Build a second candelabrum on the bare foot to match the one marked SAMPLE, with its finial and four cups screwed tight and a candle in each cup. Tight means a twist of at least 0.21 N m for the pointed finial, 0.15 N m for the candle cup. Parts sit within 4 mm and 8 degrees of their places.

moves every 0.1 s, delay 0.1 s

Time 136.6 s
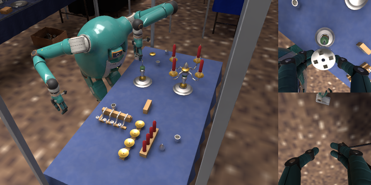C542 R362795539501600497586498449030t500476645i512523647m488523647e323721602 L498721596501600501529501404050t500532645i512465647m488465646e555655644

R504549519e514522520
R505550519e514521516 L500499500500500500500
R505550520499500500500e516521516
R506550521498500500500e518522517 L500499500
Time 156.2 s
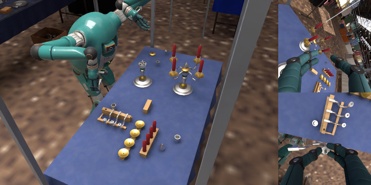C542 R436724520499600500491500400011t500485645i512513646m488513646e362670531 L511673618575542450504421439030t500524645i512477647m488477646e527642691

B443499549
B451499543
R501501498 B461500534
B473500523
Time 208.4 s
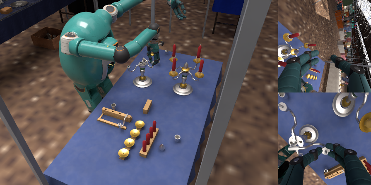C542 R522720577499600498560499420010t500486645i512511646m488515646e476670520 L570651606549542423501412453030t500524645i512477647m488477646e508655711

R500508501
R500511501499499500500
R500512500499499500500
R500508500499500500500
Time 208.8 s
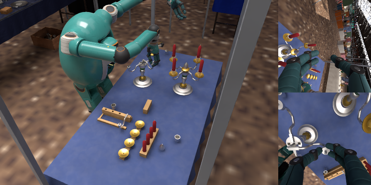C542 R522724577499600496561497421010t500486645i512511646m488515646e476671520 L570651606549542423501412453030t500524645i512477647m488477646e508655711

R500504500
hold
R501501500
Rm500478490
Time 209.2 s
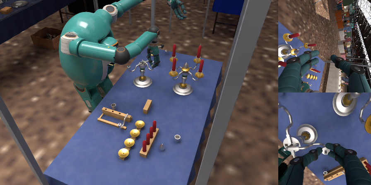C542 R522725577500600495560497420010t500486645i512511646m488515646e476672521 L570651606549542423501412453030t500524645i512477647m488477646e508655711

R500500500
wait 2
R500501499500500501500
R500502499
R500503500
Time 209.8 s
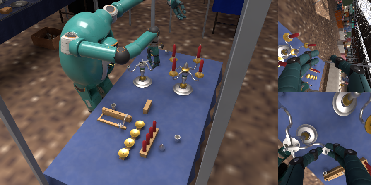C542 R522726577499600495560497420010t500486645i512511646m488515646e476672521 L570651606549542423501412453030t500524645i512477647m488477646e508655711

R500503501
R500504500
R500504500
R500503500
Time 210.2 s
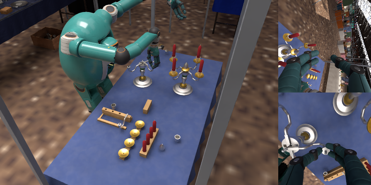C542 R522727577499600495560497420010t500486645i512511646m488515646e476673521 L570651606549542423501412453030t500524645i512477647m488477646e508655711

hold
R500501500
Ri500485494
hold
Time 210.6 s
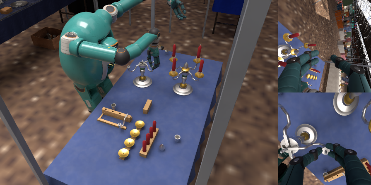C542 R522728577499600495560497420010t500486645i512511646m488515646e476674521 L570651606549542423501412453030t500524645i512477647m488477646e508655711

hold
R500501500
R500503500
R499505501
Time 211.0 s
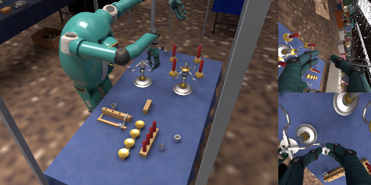C542 R522729577499600495560497420010t500486645i512511646m488515646e476674521 L570651606549542423501412453030t500524645i512477647m488477646e508655711

R499506501499500500500
R499505500
R500504500t500518492i500488496m500483493
Rt500506498i500496499m500494498
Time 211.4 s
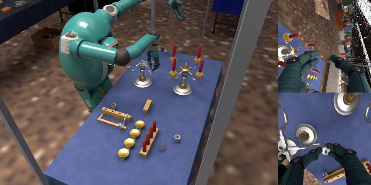C542 R522731577499600494560496420010t500486645i512511646m488515646e476675521 L570651606549542423501412453030t500524645i512477647m488477646e508655711

Rt500499500i500501500m500501500
Rt500498500i500502500m500502500
Rt500497500i500503500m500503500
Rt500496500i500504500m500503500
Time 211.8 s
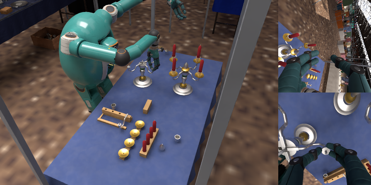C542 R522731577499600494560496420014t500484645i512513647m488518647e476675521 L570651606549542423501412453030t500524645i512477647m488477646e508655711

Rt500490500i500514499m500509499
Ri500514499m500510499
Ri500510500m500506500
Rt500497500i500503500m500501500
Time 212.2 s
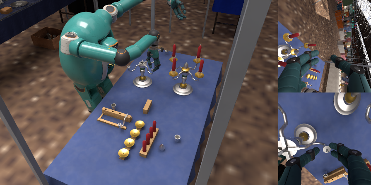C542 R522731577499600494560496420031t500476645i512523646m488525646e476675521 L570651606549542423501412453030t500524645i512477647m488477646e508655711

hold
Rm500498500
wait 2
R500497500
R500492500
R500484500
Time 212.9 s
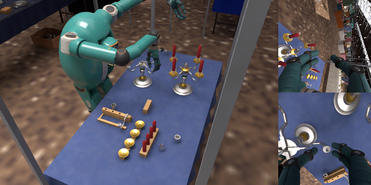C542 R522731577499600494560496420036t500473645i512526646m488526646e476675521 L570651606549542423501412453030t500524645i512477647m488477646e508655711

R500478499
R497479494500502500500
R492485486500505500500t500497500i500503500m500503500
R486495473500509499500
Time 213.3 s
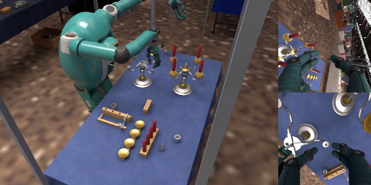C542 R522723576499600494560496420036t500473645i512526646m488526646e476670520 L570651606549542423501412453030t500524645i512477647m488477646e507655711

R480505462501512499500t500497500
R476511455501513500500
R474513453501514500500
R474514453501515500500
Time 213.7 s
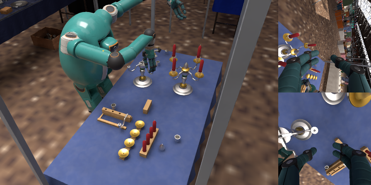C542 R514724561499600495546496411042t500470645i512529646m488529647e468672505 L570651606549542423501412453030t500524645i512477647m488477646e508655711

R475513453500515500500
R475512453500515500500
R475513453501515500500
R475514451501515500500
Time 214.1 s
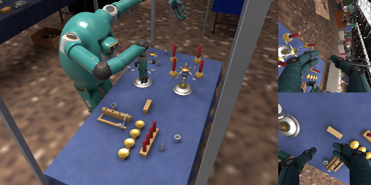C542 R503729540499600497524497403042t500470645i512529646m488529647e452675488 L570651606549542423501412453030t500524645i512477647m488477646e507655711

R475514451500515500500
R474514452500514500500
R473514453501514499500
R473514452501515499500
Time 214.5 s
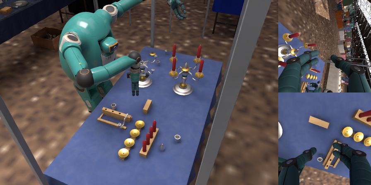C542 R492736519499600498502498400042t500470645i512529646m488529647e432675476 L570651606549542423501412453030t500524645i512477647m488477646e507655711

R474513453500515500500
R476512454500514500500
R478512456500513499500
R480510462500512499500
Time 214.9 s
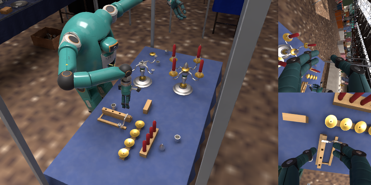C542 R481741498500600499480499402042t500470645i512529646m488529647e412673470 L570651606549542423501412453030t500524645i512477647m488477646e507655711

R482509468501510500500
R486507475501508500500
R490505480500506500500
R493503487499504500500
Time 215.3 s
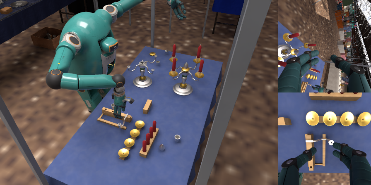C542 R473745484500600500465500406042t500470645i512529646m488529647e401670469 L570651606549542423501412453030t500524645i512477647m488477646e507655711

R496503492500503500500
R498502496
R499501498
hold
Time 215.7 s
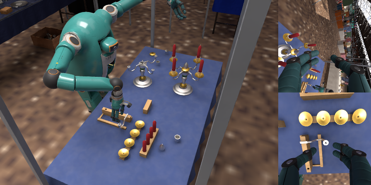C542 R471747480500600500461500408042t500470645i512529646m488529647e399670469 L570651606549542423501412453030t500524645i512477647m488477646e508655711

hold
R500506500
R500513500
R499521500500501500500
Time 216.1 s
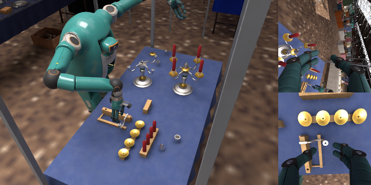C542 R471748479500600500461500408042t500470645i512529646m488529647e399670469 L570651606549542423501412453030t500524645i512477647m488477646e507655711

R498525500
R498523500
R500517500
R500514500
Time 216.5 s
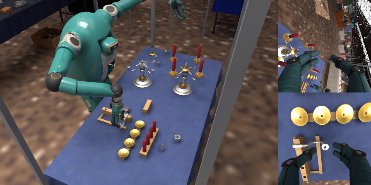C542 R470758479500600500460500408042t500470645i512529646m488529647e400675469 L570651606549542423501412453030t500524645i512477647m488477646e508655711

R500512500
R499509500
R499505500
hold
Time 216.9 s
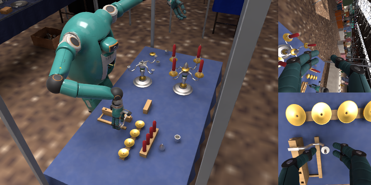C542 R470763479500600500460500408042t500470645i512529646m488529647e401677469 L570651606549542423501412453030t500524645i512477647m488477646e508655711

hold
Rt500504500i500496500m500496500
Rm500495500
Rt500504500i500495500
Rt500504500i500496500m500495500
Rt500504500i500496500m500495500
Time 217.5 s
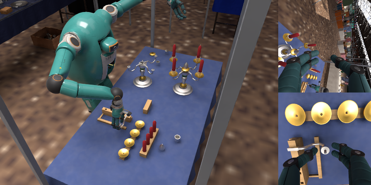C542 R470763479501600500460500408035t500474645i512526646m488525646e400678469 L570651606549542423501412453030t500524645i512477647m488477646e508655711

Rt500504500i500496500m500495500
Rt500504500i500496500m500495500
Rt500504500i500496500m500495500
Rt500504500i500496500m500495500
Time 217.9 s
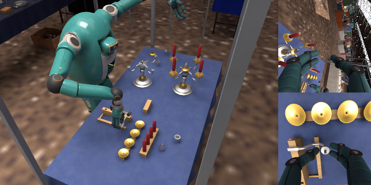C542 R470763479501600500460500408026t500478645i512522646m488520646e400678469 L570651606549542423501412453030t500524645i512477647m488477646e508655711

Rt500504500i500496500m500495500
Rt500504500i500496500m500495500
Rt500504500i500496500m500495500
Rt500499500i500496500m500500499
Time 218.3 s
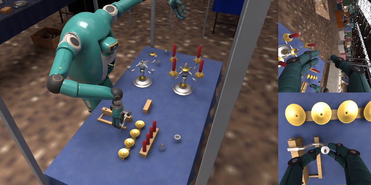C542 R470763479501600500460500408016t500482645i512517646m488515647e400678469 L570651606549542423501412453030t500524645i512477647m488477646e508655711

Rt500504498i500497499m500496498
Rt500514494i500490496m500489495
R500499501t500522489i500485493m500483493
R500497500t500517492i500488495m500487495
R501494500t500516493
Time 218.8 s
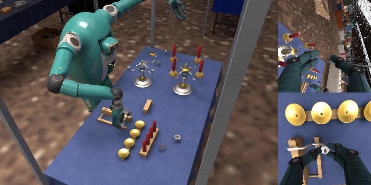C542 R470763480500600500460500408011t500485644i512514646m488512646e400678469 L570651606549542423501412453030t500524645i512477647m488477646e508655711

R501491500e501492500
R500488500
R499485500t500518492i500487495m500487495
R499485500t500520491i500485494m500485494
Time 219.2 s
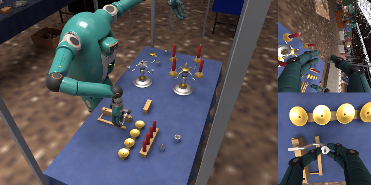C542 R470758479501600500460500408012t500484645i512514646m488512646e400675469 L570651606549542423501412453030t500524645i512477647m488477646e507655711

R500485500t500522489i500484493m500484493
R500489500t500523488i500483492m500483492
R500493500m500483493
R500496500
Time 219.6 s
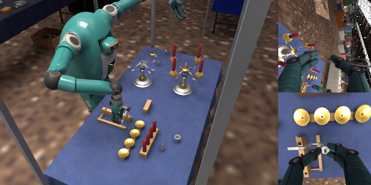C542 R470753479501600500460500408011t500485644i512514646m488512646e399672469 L570651606549542423501412453030t500524645i512477647m488477646e507655711

hold
hold
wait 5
R500494501500502500500
R500485502500505500500
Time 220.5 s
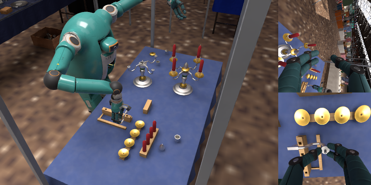C542 R470752479500600500460500408011t500485644i512514646m488512646e399671469 L570651606549542423501412453030t500524645i512477647m488477646e507655711

R500471503500509501500
R500459504500512501500
R500451505500515501500
R500448506500516501500
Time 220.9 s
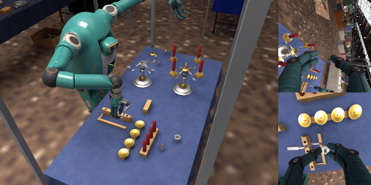C542 R470741481500600499449499414011t500485644i512514646m488512646e398667469 L570651606549542423501412453030t500524645i512477647m488477646e507655711

R501446505500517501500
R502447505501517500500
R503455512501517500500
R503466523500517501500
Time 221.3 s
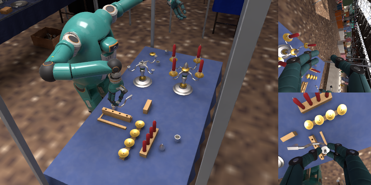C542 R470718483499600500429499429011t500485644i512514646m488512646e397659470 L570651606549542423501412453030t500524645i512477647m488477646e507655711

R505480536500517502500
R506490545500517501500 L500500500
R507496552500517501500e529500501
R508498554501517501500
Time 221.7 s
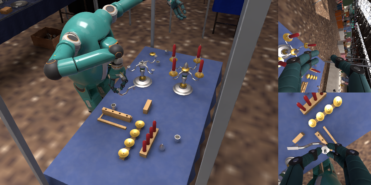C542 R472708497498600500414498450011t500485644i512514646m488512646e404658470 L570651606549542423501412453030t500524645i512477647m488477646e507655711

R508499554501517500500
R508500554500517500500
R509501554500518501500
R509500554501518501500
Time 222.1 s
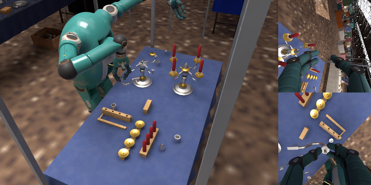C542 R475707521497600500404497473011t500485644i512514646m488512646e421659473 L570651606549542423501412453030t500524645i512477647m488477646e508655711

R508500554501517500500
R507500555501517500500e546495523
R508500554501518500500e545493528
R509499553501518500500
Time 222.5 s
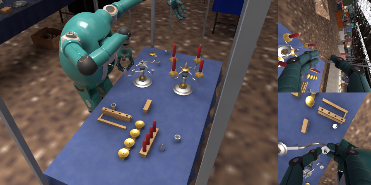C542 R479707545496600501400496499011t500485644i512514646m488512646e441659481 L570651606549542423501412453030t500524645i512477647m488477646e508655711

R509499554500517500500
R508501554500517501500
R508501555501518501500
R507500554501518500500
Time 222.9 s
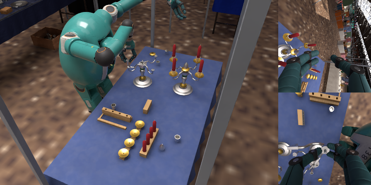C542 R482708568496600502403495524011t500485644i512514646m488512646e460656497 L570651606549542423501412453030t500524645i512477647m488477646e508655711

R507501554500517500500
R508501553500517500500
R509501553501517500500
R510500553501517500500
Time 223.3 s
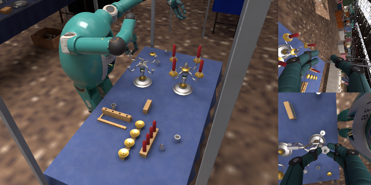C542 R485708592496600503413495549011t500485644i512514646m488512646e473653517 L570651606549542423501412453030t500524645i512477647m488477646e508655711

R508503548500516500500
R506507541500515500500
R505513531501514500500
R504517522501512499500
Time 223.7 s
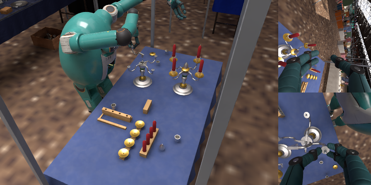C542 R488710613496600504427494569011t500485644i512514646m488512646e479652537 L570651606549542423501412453030t500524645i512477647m488477646e508655711

R502518515501509499500
R501516511500507500500
R500512507500505500500
R500508504500503500500
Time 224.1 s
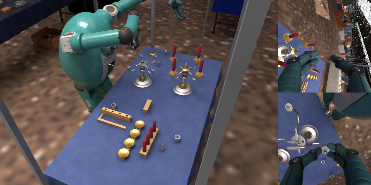C542 R490717621496600505438494579011t500485644i512514646m488512646e481655544 L570651606549542423501412453030t500524645i512477647m488477646e508655711

R500504502
hold
hold
hold
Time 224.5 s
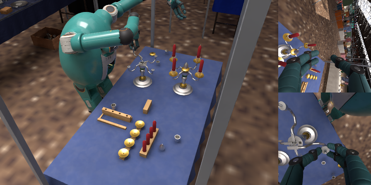C542 R490720622496600505441494580011t500485644i512514646m488512646e481656545 L570651606549542423501412453030t500524645i512477647m488477646e508655711

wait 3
R501499499
hold
R500499500
hold
R500501500
R500506501501500501500
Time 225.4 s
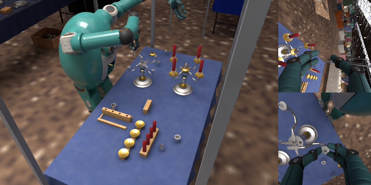C542 R490719622496600505441494580011t500485644i512514646m488512646e481656545 L570651606549542423501412453030t500524645i512477647m488477646e508655711

R499511501502500502500
R500509501
R500505501
R500503500
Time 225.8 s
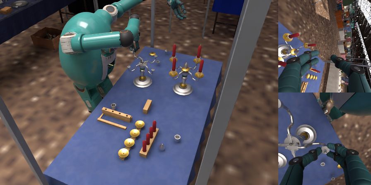C542 R490723622495600507441491580011t500485644i512514646m488512646e481659545 L570651606549542423501412453030t500524645i512477647m488477646e508655711

R500502500t500522489i500482492
hold
hold
R500500500500499500500
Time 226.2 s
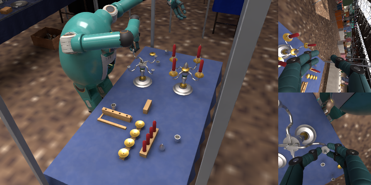C542 R490724622495600507441491580011t500485644i512514646m488512646e481659545 L570651606549542423501412453030t500524645i512477647m488477646e508655711

hold
R500501500499499500500
R499502500
R499503500
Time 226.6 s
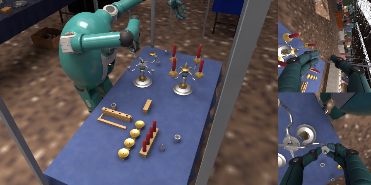C542 R490724622494600506440492579011t500485644i512514646m488512646e481659545 L570651606549542423501412453030t500524645i512477647m488477646e508655711

R499504500
R500504500
R500504500499499500500
R500504501
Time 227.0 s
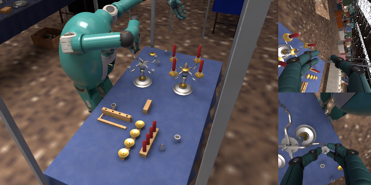C542 R489726622494600506439492579011t500485644i512514646m488512646e481660545 L570651606549542423501412453030t500524645i512477647m488477646e508655711

R500504501500500500500
R500503500
R500502500
R500501500
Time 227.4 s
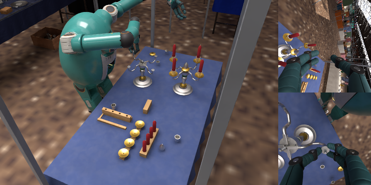C542 R489727622494600506439492579011t500485644i512514646m488512646e481661546 L570651606549542423501412453030t500524645i512477647m488477646e508655711

hold
hold
R500501500
R500502500
R499503500
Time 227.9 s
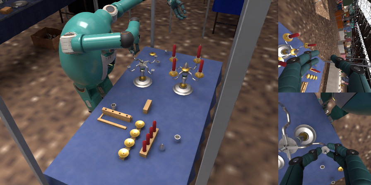C542 R489728622494600506439492579011t500485644i512514646m488512646e482661546 L570651606549542423501412453030t500524645i512477647m488477646e508655711

R499504500
R500504501
R500503501t500517492i500486494m500488495
Rt500506498i500495499m500496499
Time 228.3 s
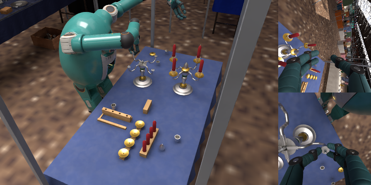C542 R489730622494600506439492579011t500485644i512514646m488512646e482662546 L570651606549542423501412453030t500524645i512477647m488477646e508655711

Rt500499500i500501500m500501500
Rt500498500i500502500m500502500
Rt500497500i500503500m500503500
Rt500496500i500504500m500504500
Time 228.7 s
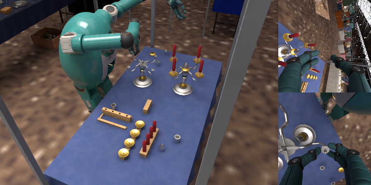C542 R489730623494600506439492579016t500483645i512517646m488514646e482662546 L570651606549542423501412453030t500524645i512477647m488477646e508655711

Rt500490500i500509500m500513500
Rt500492500
Rm500508500
hold
